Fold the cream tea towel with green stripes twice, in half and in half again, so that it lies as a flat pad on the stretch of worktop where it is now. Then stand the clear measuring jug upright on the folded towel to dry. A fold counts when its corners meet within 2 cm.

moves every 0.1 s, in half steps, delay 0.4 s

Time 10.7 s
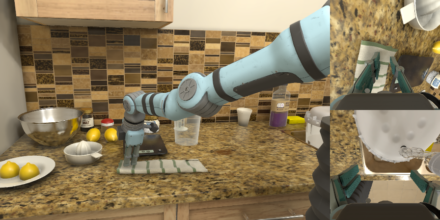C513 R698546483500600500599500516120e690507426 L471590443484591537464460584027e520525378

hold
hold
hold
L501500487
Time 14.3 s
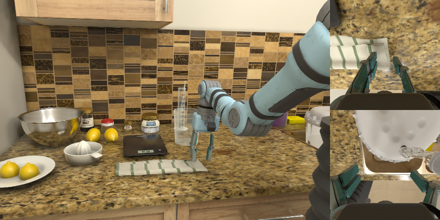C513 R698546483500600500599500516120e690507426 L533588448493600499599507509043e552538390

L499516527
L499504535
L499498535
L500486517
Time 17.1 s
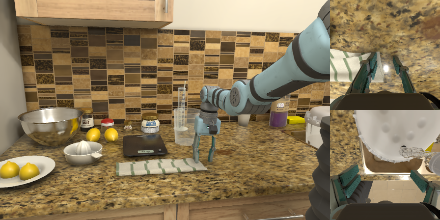C513 R698546483500600500599500516120e690507426 L537593457493600499599507510043e555527400

L485516459
L494526480
L499520493
L500506500
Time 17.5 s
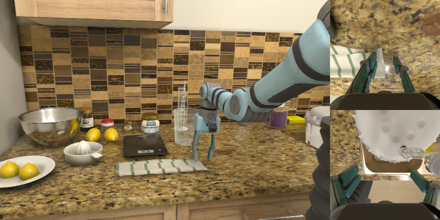C513 R698546483500600500599500516120e690507426 L535591453493600500599507510043e553535394

hold
hold
L497506500499500501460
L497506500499500501460
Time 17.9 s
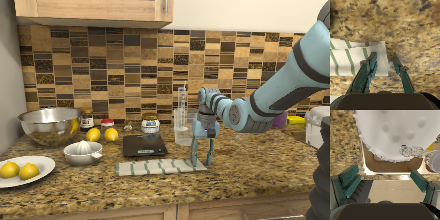C513 R698546482500600500599500516120e690507426 L534594450493600500599507510042e553537392

L497506500500500500460
L496506499501500501467
hold
L500502500499500501500
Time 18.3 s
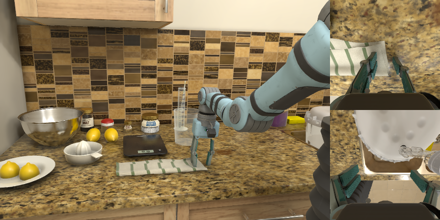C513 R698546482500600500599500516120e690507426 L535594450494600499599506510033e553536393

hold
hold
hold
L489470497503498500500
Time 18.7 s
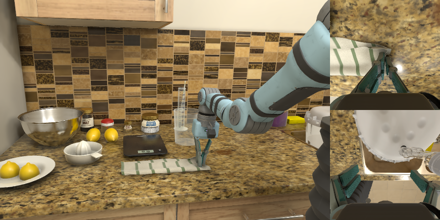C513 R698546483500600500599500516120e690507426 L534594450493600500599507510003e553537392

L475438494504498501500
L456418493506498503500
L443420489504498504500
L431426487506498506500
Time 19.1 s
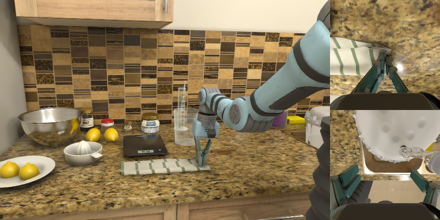C513 R698546483500600500599500516120e690507426 L534592450493600500599507511003e552537392

L421436486506496506500
L412448486507496504500
L405458484508496506500
L402474484508498506500
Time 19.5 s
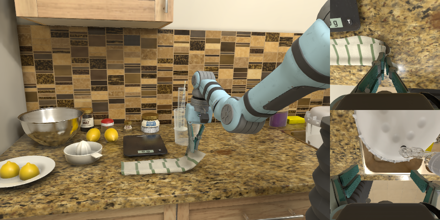C513 R698546483500600500599500516120e690507426 L523576448490599505599510512003e545536390

L400486481507498507500
L400502481508496508500
L402514484510496507500
L405530484510496507500
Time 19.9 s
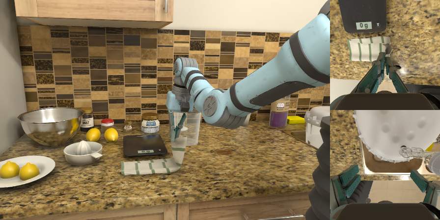C513 R698546483500600500599500516120e690507426 L504568445487599510598511515003e532530386

L412544486510498507500
L421562486511498509500
L432572489511496509500
L451570493508496508500
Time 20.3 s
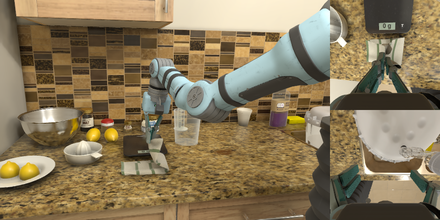C513 R698546483500600500599500516120e690507426 L485571442484598514597513518003e523525382

L467564496507498507500
L484540499
hold
L501502501500500503500
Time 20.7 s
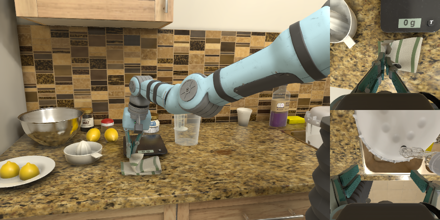C513 R698546483500600500599500516120e690507426 L471584439481596520597515521003e521522382

hold
hold
L500500500
L501498501
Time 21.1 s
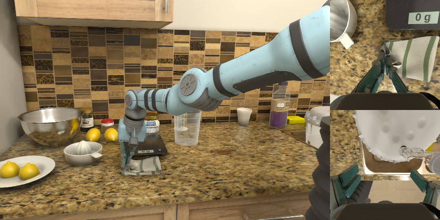C513 R698546483500600500599500516120e690507426 L469589439478595521596517521003e521520384

L507484501497500497500
L516472501493500493500
L525474503490500487500
L531488503490500487500
L520512503497500497500
